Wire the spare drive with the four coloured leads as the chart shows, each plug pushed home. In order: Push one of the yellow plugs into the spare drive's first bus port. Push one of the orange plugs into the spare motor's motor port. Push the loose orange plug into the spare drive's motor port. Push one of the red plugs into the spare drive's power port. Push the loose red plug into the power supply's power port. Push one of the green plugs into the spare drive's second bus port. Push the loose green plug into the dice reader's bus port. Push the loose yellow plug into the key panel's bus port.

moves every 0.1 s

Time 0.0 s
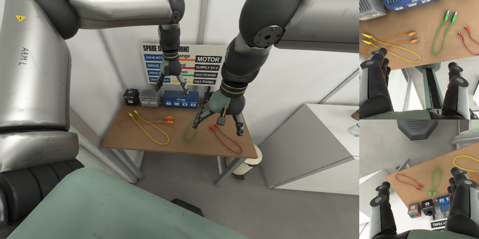C549 R534580314500600500406500535126t500425645i523574647m500574647r477574647e597503276 L493586376501600500593499464126t500576645i523426647m500426647r477426647e435508331

R500499498 L500499498
R500498498 L500497498
R501493499e500495501 L500493499e503495501
R501487499e500488501 L501487499e503488501
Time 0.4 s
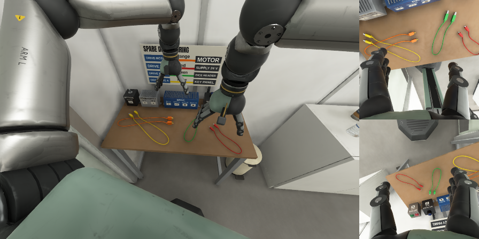C549 R534580314500600500406500535126t500425645i523574647m500574647r477574647e597504276 L493585376501600500593499464126t500576645i523426647m500426647r477426647e435508331

R500482498e500483501 L501482498e503483501
R500478498e500480500 L500478498e503481501
R500473498e499477499 L500473498e504478500
R501475499e499479500 L500474498e504478500
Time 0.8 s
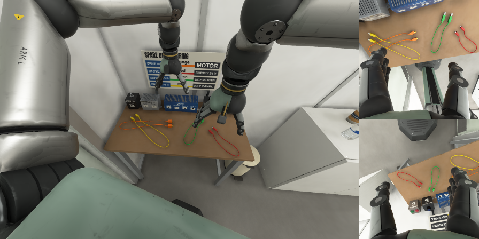C549 R534579314500600500406500535126t500425645i523574647m500574647r477574647e597503276 L493584376501600500593499465126t500576645i523426647m500426647r477426647e435508331

R501479499e500481501 L501478498e504480501
R500481499e500481501 L501481499e503482502
R500479499e500480501 L501479499e503480501
R500478498e500480501 L500478498e503479501
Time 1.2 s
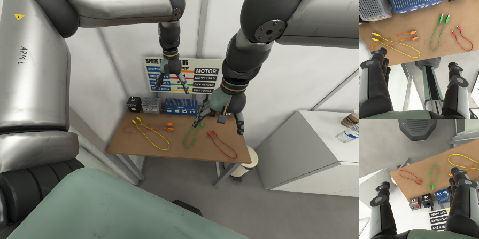C549 R534579314500600500406500535126t500425645i523574647m500574647r477574647e597503276 L493584376501600500593499464126t500576645i523426647m500426647r477426647e435508331

R500479498e500480501 L500478498e503480501
R501479498e500480501 L500478498e503480501
R501477498e500479500 L500477498e503480501
R500478498e500480500 L500478498e503480501
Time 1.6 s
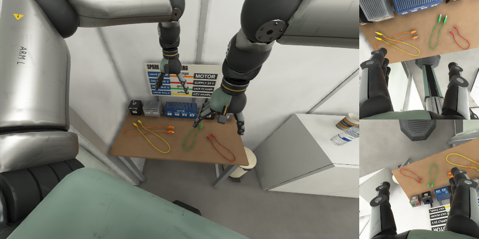C549 R534579314500600500406500535126t500425645i523574647m500574647r477574647e597503276 L493584376501600500593499464126t500576645i523426647m500426647r477426647e435508331

R500479499e500481501 L501479499e503481501
R500481499e500482501 L501480499e504481501
R500481499e500481501 L500480498e503481501
R501479498e500480501 L500479498e503481501
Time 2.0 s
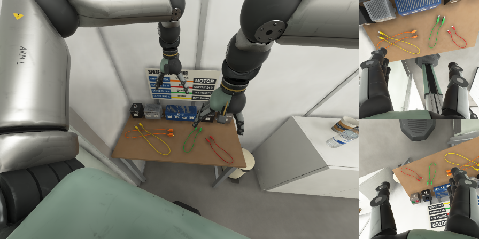C549 R534579314500600500406500535126t500425645i523574647m500574647r477574647e597503276 L493584376501600500593499464126t500576645i523426647m500426647r477426647e435508330

R501480498e500481501 L500480498e503481502
R500484498e501483502 L501484498e503483502
R500490498e501489503 L500490498e502489503
hold
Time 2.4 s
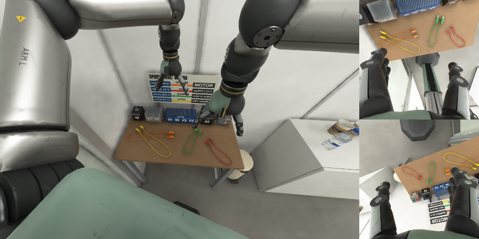C548 R534581314500600500407500535126t500425645i523574647m500574647r477574647e597503277 L493586376501600500593499464126t500576645i523426647m500426647r477426647e435508331

hold
hold
hold
hold
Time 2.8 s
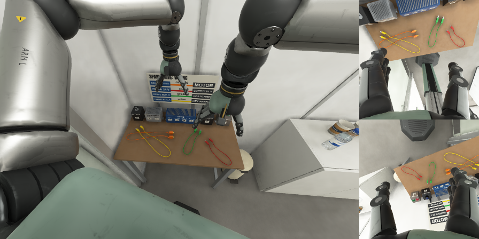C549 R534581314500600500406500535126t500425645i523574647m500574647r477574647e597503276 L493586376501600500593499464126t500576645i523426647m500426647r477426647e435508331

B501499501
B506495509
B515488524
B524480539
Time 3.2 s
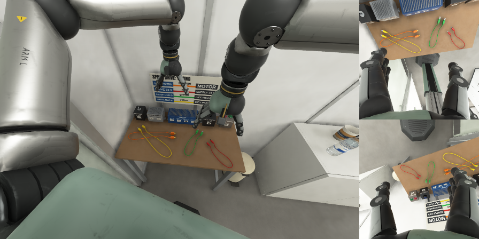C548 R535580315500600500406500535126t500425645i523574647m500574647r477574647e598503276 L494586377501600500593499465126t500576645i523426647m500426647r477426647e437508333

B533473552
B540469561
B544466568
R500499499 B544466569
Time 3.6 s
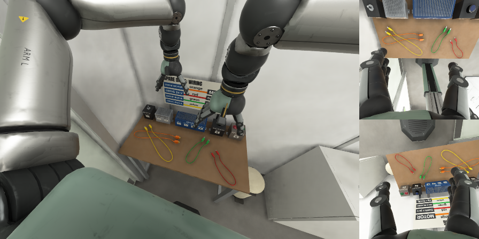C548 R535581315500600500407500536126t500425645i523574647m500574647r477574647e597503277 L493586377500600500593500464126t500576645i523426647m500426647r477426647e435508332

B543467567
L496497496 B540470562
B534474554
B526479542
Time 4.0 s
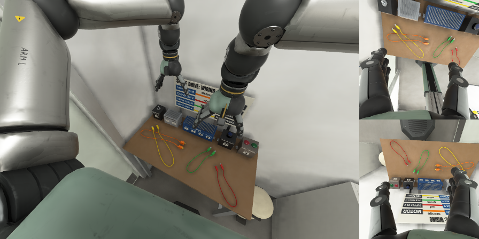C549 R534581314500600500406500535126t500425645i523574647m500574647r477574647e596503273 L493586376501600500594499465126t500576645i523426647m500426647r477426647e434508330

B516487526
B506495511
hold
L496498496
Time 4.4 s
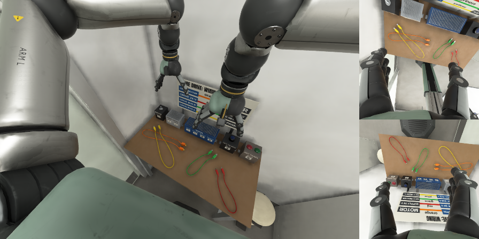C549 R534580313500600500406500535126t500425645i523574647m500574647r477574647e597503276 L493586375501600500593499465126t500576645i523426647m500426647r477426647e434508330

hold
hold
hold
hold
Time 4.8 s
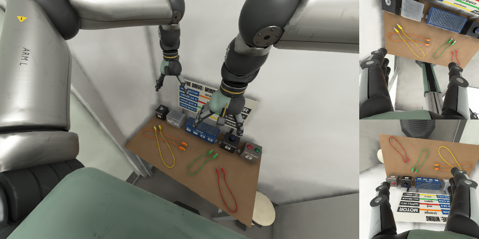C548 R534581314500600500406500535126t500425645i523574647m500574647r477574647e598503277 L493586376501600500593499464126t500576645i523426647m500426647r477426647e435508331

hold
hold
hold
hold
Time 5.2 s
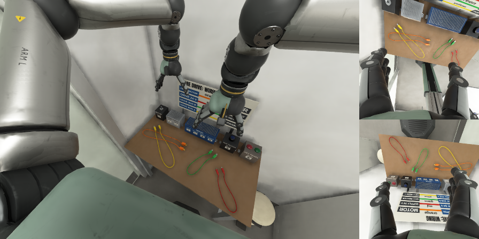C548 R534580314500600500406500535126t500425645i523574647m500574647r477574647e597503276 L493586376501600500593499464126t500576645i523426647m500426647r477426647e435508331

Li500495498r500495498
Li500487494r500487494
Li500477487r500477487
hold
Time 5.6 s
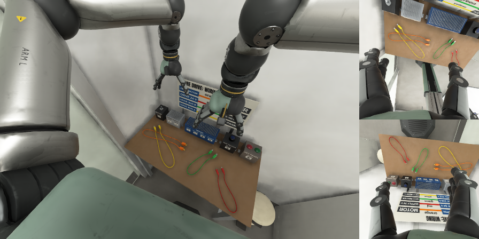C549 R534581314500600500407500535126t500425645i523574647m500574647r477574647e597503276 L493586376501600500593499464126t500576645i523410639m500426647r477410639e435508331

Li500484489r500484489
Li500491492r500491492
hold
hold
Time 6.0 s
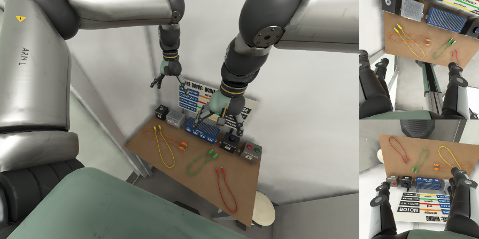C548 R534580314500600500406500535126t500425645i523574647m500574647r477574647e597503277 L493586376501600500593499464126t500576645i523399630m500426647r477399630e435508331

hold
Ri500505498r500505498 Li500499500r500499500
Ri500514493r500514493
Ri500523487r500523487
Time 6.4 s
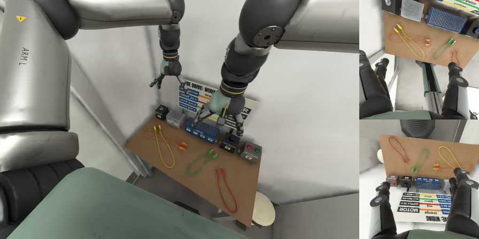C549 R534581314500600500407500535126t500425645i523581643m500574647r477581643e597503276 L493586376501600500593499464126t500576645i523397629m500426647r477397629e435508331

hold
Ri500513491r500513491
Ri500510492r500510492
hold
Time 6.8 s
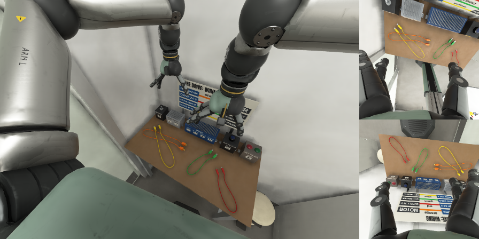C549 R534580314500600500406500535126t500424645i523600631m500574647r477600631e597503276 L493586376501600500593499464126t500576645i523397629m500426647r477397629e435508331

hold
L496504497500495499500t500498500m500502500e496501500
L491510496500488497500t500495500m500505500e487501498
L485519498499480495500t500492500m500508500e479504497
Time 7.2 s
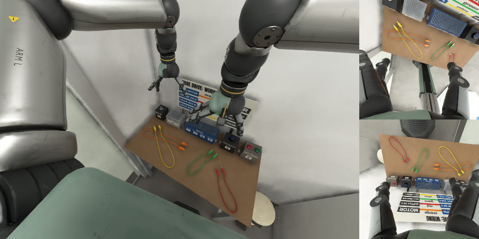C549 R534581314500600500407500535126t500424645i523603629m500574647r477603629e597503276 L490589376504600500597497476125t500572645i523397629m500430647r477397629e431508330

L482526502499475494500t500490500m500510500e474513500
L481531505499471493500t500490500m500511500e470524503
L481534507499469492500t500491500m500511500e468529503
L483535508499468492500t500493500m500511500e470532502
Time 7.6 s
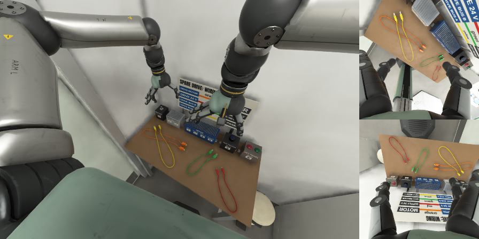C549 R534581314500600500406500535126t500424645i523603629m500574647r477603629e598503276 L483604379514599502597486521101t500561646i523397629m500443647r477398629e418517330

L484534508499468492500t500494500m500511500e471534500
L485533507499469492500t500494499m500511500
L485533507499469493500t500493499m500511500
L484534508499469493500t500492499m500511500
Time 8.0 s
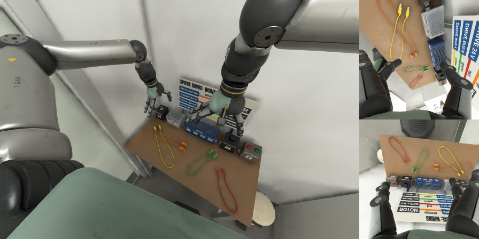C549 R534580314500600500406500535126t500424645i523603629m500574647r477603629e598503276 L477617382522597507578478559084t500555645i523398629m500454647r477398629e406530329

L483534508500468492500t500492500m500512500
L484534508500468492500t500491500m500512500
L485534509499469492500t500491500m500512500
L486534509499469493500t500491500m500512500
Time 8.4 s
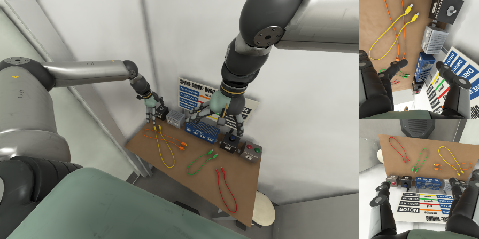C548 R534580314500600500406500535126t500424645i523603629m500574647r477603629e598503276 L469635388527594519532472591059t500545645i523398629m500469647r477398629e398541326

L488533509499469493500t500491500m500507500e494517497
L488534508499468492500t500491500m500506500e494517497
L486535508500468492500t500490500m500504500e496519498
L486536509500468493500t500488500
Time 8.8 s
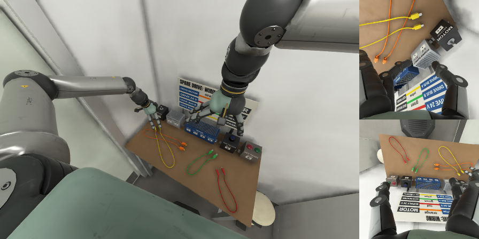C548 R534581314500600500407500535126t500424645i523603629m500574647r477603629e598503276 L463651393526592531482473595042t500536645i523398629m500476647r477398629e395549325

L487537509499469493500t500488500
L490537509499469492500t500497499m500505498
L491537510500469492500t500490497i500502502m500518494r500502502
L491536511500469493500t500497500i500500499m500499500r500500499
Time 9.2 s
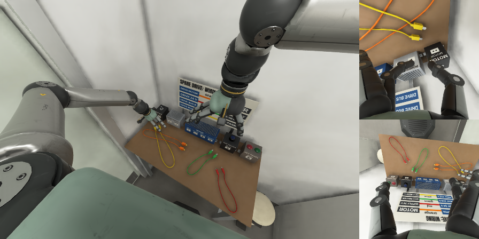C549 R535581314500600500406500535126t500424645i523603629m500574647r477603629e598503276 L458668398519590540438479575023t500526644i523398630m500486644r477398630e397559326

L492535510499469493500t500498500m500500501
L495530508499472493500t500499501m500491503
L497526507500476494500i500496496r500496496e518517508
L499520504500482496500i500496496r500496496e517514507
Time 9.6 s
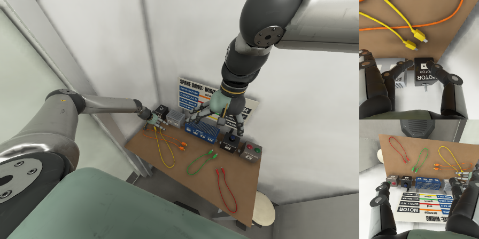C549 R534580314500600500407500535126t500424645i523603629m500574647r477603629e598503276 L455681402510589545412488545028t500525645i523401632m500479647r477401632e404568328

L501513502500489498500i500496496r500496496
L501505500500495499500t500499500
hold
hold
Li500496496r500496496
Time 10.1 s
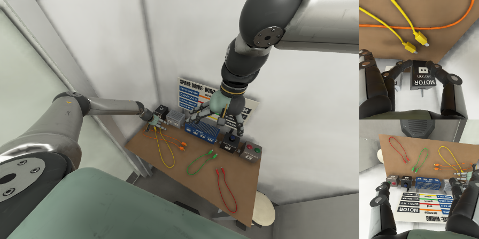C548 R534581314500600500406500535126t500424645i523603629m500574647r477603629e598503276 L455684403509589545408489539028t500524645i523401633m500479647r477401633e406571329

hold
hold
L501497499i500496496r500496496
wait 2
L501498498
Li500496496r500496496
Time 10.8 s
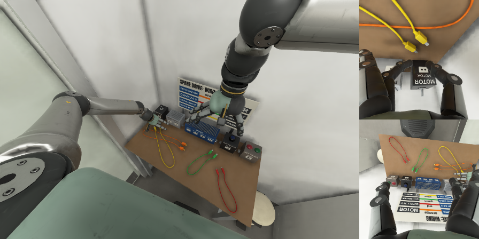C549 R534581314500600500406500535126t500424645i523603629m500574647r477603629e598503276 L455684403509589545408489539028t500524645i523402633m500479647r477402633e406571329

hold
L501504500
L502512501r500494494
L502516500i500496496
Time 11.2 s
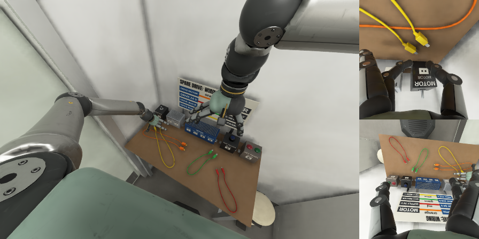C548 R534581314500600500406500535126t500424645i523603629m500574647r477603629e598503276 L456686403509589545408489539028t500524645i523402633m500479647r477402633e408572330

L501516499
L499511499r500496496
L500506498
L500502498i500496496
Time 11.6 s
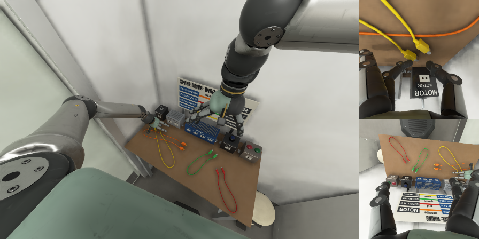C549 R534581314500600500407500535126t500424645i523603629m500574647r477603629e598503276 L456692403509589545408489539028t500524645i523402634m500479647r477401633e410576330

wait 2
Lr500496496
hold
Li500496496
hold
L501500500r500496496
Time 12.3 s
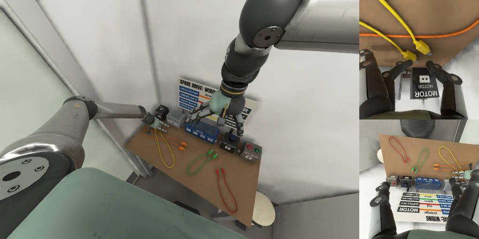C549 R534581314500600500407500535126t500424645i523603629m500574647r477603629e598503276 L456692403509589545408489539028t500524645i523403634m500479647r477402633e410576330

L502501500
L502501500i500496497
hold
L502500500r500496496
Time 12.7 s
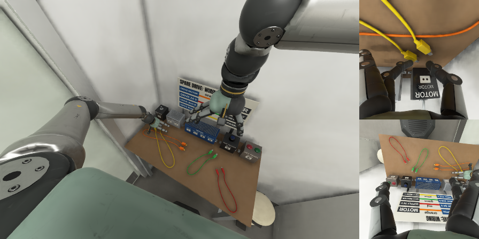C548 R534581314500600500406500535126t500424645i523603629m500574647r477603629e598503277 L456693404509589545408489539027t500524645i523402633m500480646r477402633e411576330

L505501501500499501500i500496496m500497500
L507501502m500497501r500494494
L508502502i500496497m500496501
L507503502m500495502
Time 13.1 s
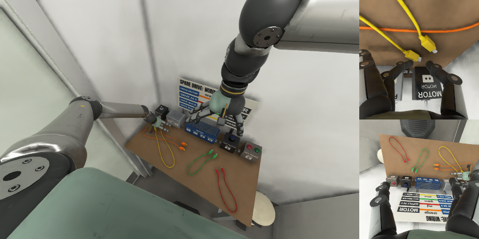C548 R534581314500600500406500535126t500424645i523603629m500574647r477603629e598503277 L459693405508589545408489538027t500524645i523400631m500479646r477401632e414577331

L506504501m500495502r500496496
L507501501m500498501
L507498501m500501500
L506494501
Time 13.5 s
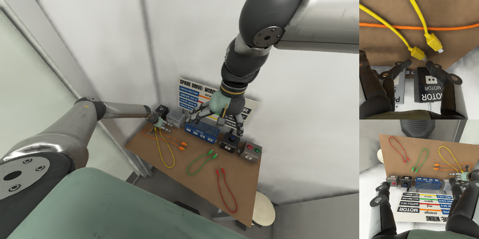C549 R534581314500600500406500535126t500424645i523603629m500574647r477603629e598503276 L461694406508589545408489538030t500524645i523397629m500476647r477401633e417578331

L505489501
L496486495501497500500r500496496
L481486485500491500500
L471489480500485500500e479492493
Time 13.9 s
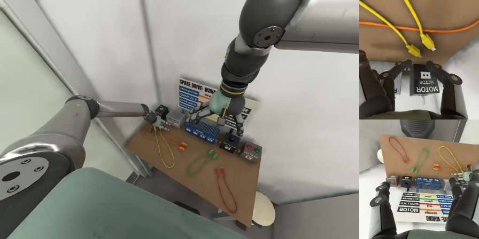C549 R534581314500600500407500535126t500424645i523603629m500574647r477603629e597503276 L456689403503589546405489529029t500524645i523397629m500477647r477402633e411576330

L471493480500479500500e486496494
L477498483500479500500r500496496e493501496
L486501489500484500500
L493502494500490500500
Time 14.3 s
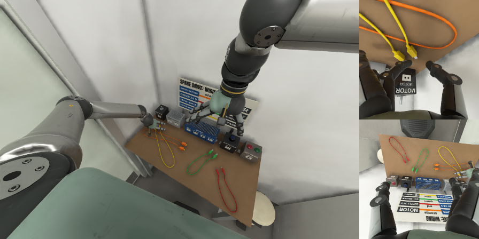C548 R535580314500600500406500535126t500424645i523603629m500574647r477603629e598503277 L448688397491589545401489502029t500524645i523397629m500477647r477402633e407575328

hold
Lr500496496
hold
hold
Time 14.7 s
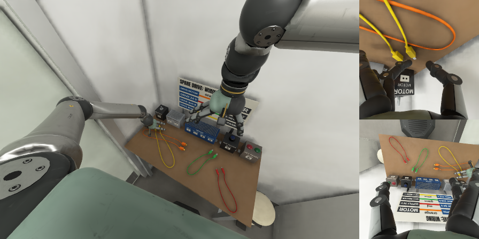C549 R534580314500600500407500535126t500424645i523603629m500574647r477603629e598503276 L447689397491589545401489501029t500524645i523397629m500477647r477402633e407575328

hold
L500504500r500496496
L499509502
L499509501
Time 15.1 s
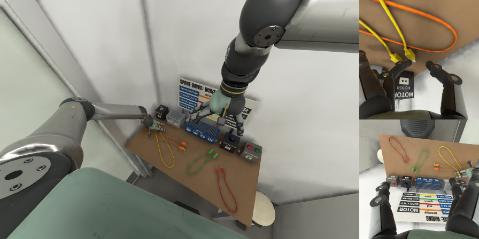C548 R534580314500600500406500535126t500424645i523603629m500574647r477603629e598503276 L447691397491589545401489501029t500524645i523397629m500477647r477403634e408576328

L500505500
L500503499
L499503499r500496496
L499503499
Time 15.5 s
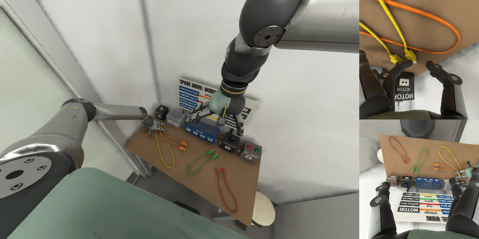C548 R534580314500600500406500535126t500424645i523603629m500574647r477603629e597503277 L447692398491589545401490501028t500524645i523397629m500479646r477403634e408577329

hold
hold
L500502499r500496497
L502502500
L504502501
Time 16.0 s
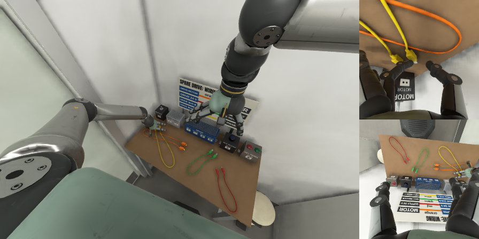C548 R534580314500600500406500535126t500424645i523603629m500574647r477603629e597503277 L448693399491589545401490501025t500524645i523397629m500481645r477401633e409578329

L504502501m500497502r500496496
L503502500m500495502
Lm500493503r500496497
Lm500491503
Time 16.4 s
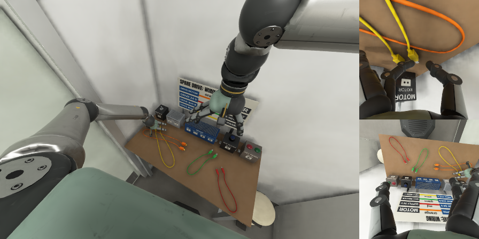C548 R534580314500600500406500535126t500424645i523603629m500574647r477603629e598503277 L449693399491589545401489501023t500524645i523397629m500483645r477401632e410578329

Lm500490503
Lm500489504
L502501500m500488504
L503502500m500488504
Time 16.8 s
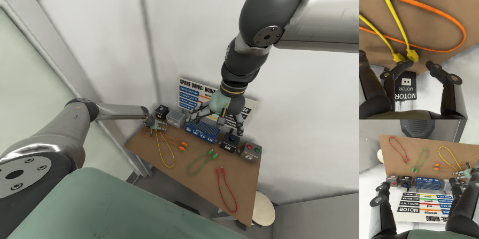C548 R534580314500600500406500535126t500424645i523603629m500574647r477603629e598503277 L449692400491589545401490501029t500524645i523397629m500477647r477397629e411578330

L504503500m500489503
L504500500m500499500
L503498500m500505498
Lm500507498
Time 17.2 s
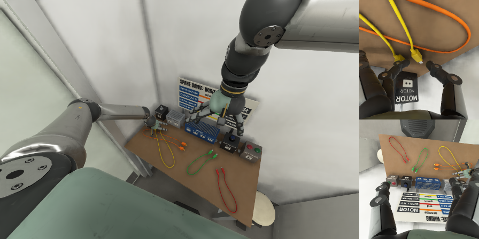C549 R534580314500600500407500535126t500424645i523603629m500574647r477603629e598503276 L450694399491589545401489501032t500524645i523397629m500474648r477397629e412579329

hold
hold
R501500499 L501493499
L503488499500502499500
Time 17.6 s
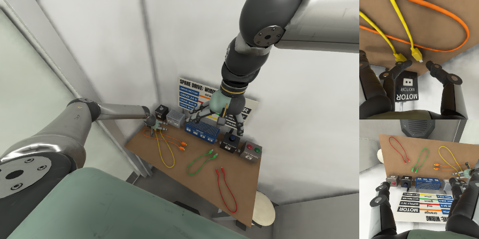C549 R534580314500600500407500535126t500424645i523603629m500574647r477603629e598503276 L450692400491589545401489501029t500524645i523397629m500478647r477397629e412578329

L511488498499509494500
L519492495498516488500
L522499494499518486500
L521506495499516488500
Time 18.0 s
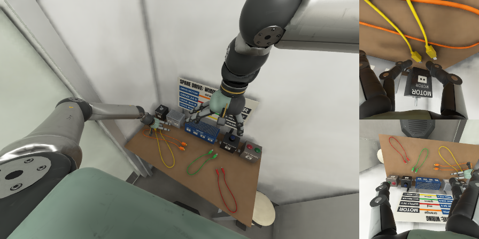C548 R534580314500600500406500535126t500424645i523603629m500574647r477603629e598503276 L458690398512589543402503520028t500524645i523397629m500478647r477397629e406576327

L514511497499509493500
L506512499e509507502
L502509499e508506502
L501506499e506505501
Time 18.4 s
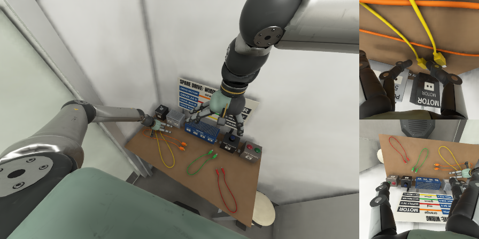C549 R535581314500600500407500535126t500424645i523603629m500574647r477603629e598503276 L461696398521589541404510528028t500524645i523397629m500478647r477397629e408579327

L501503499e506503502
L503500499
L505497500
L506495501
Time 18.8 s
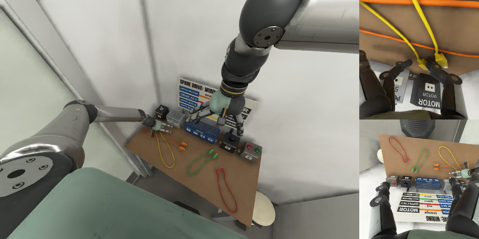C548 R534581314500600500406500535126t500424645i523603629m500574647r477603629e598503277 L463696399521589541404510528028t500524645i523397629m500478647r477397629e409579328

L507493502
L508493502
L509494503
L508495503
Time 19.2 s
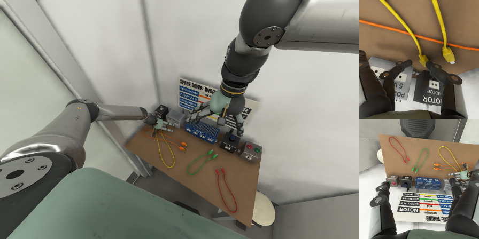C549 R534581314500600500407500535126t500424645i523603629m500574647r477603629e598503276 L466694400521589541404510528028t500524645i523397629m500478647r477397629e411579329

L504493501
L501491499500501500500
L499493498
hold
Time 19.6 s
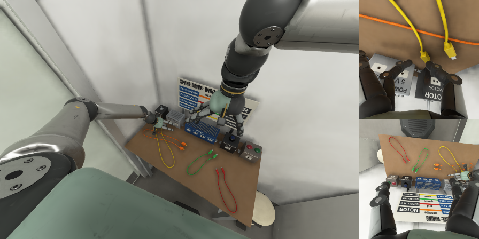C549 R534581314500600500407500535126t500424645i523603629m500574647r477603629e598503276 L466691400521589540405510529028t500524645i523397629m500478647r477397629e410577329

hold
hold
L497495498500495501500
L491492496500490503500
L483491494500484505500
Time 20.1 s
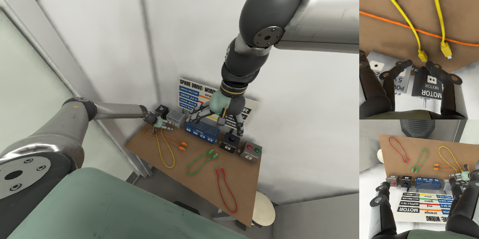C549 R534581314500600500406500535126t500424645i523603629m500574647r477603629e598503276 L464690400516589542403508522028t500524645i523397629m500478647r477397629e409577329

L476492491499479507500
L471492490499475509500
L468493490499474509500e508499505
L468494491498474509500
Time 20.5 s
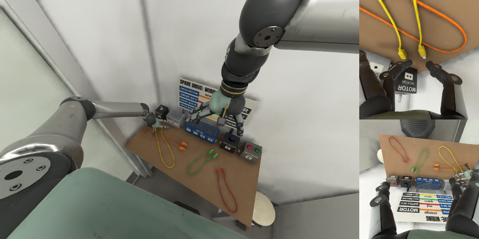C548 R534581314500600500406500535126t500424645i523603629m500574647r477603629e598503277 L451687396491590542401497486028t500524645i523397629m500478647r477397629e409575329

L467494491498475509500
L466496490499476508500
L467497490499479507500
L468499490499485506500
